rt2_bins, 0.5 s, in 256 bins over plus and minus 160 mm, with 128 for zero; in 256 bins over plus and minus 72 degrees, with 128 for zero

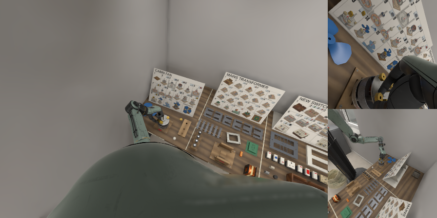R 565 -122 108, -38 -22 -90, 50 -87 0, 6, tips 20 38 149, 21 73 150, 8 53 86, -13 49 76. Base. Head -17 57. Camera 97 -21 1001, 52 -16 -84, -30 -95 0

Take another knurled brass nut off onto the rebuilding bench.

0 128 128 128 128 128 188 255 128 128 128 128 128 128 128 128 123 128 129 125 128 128 128 128 128
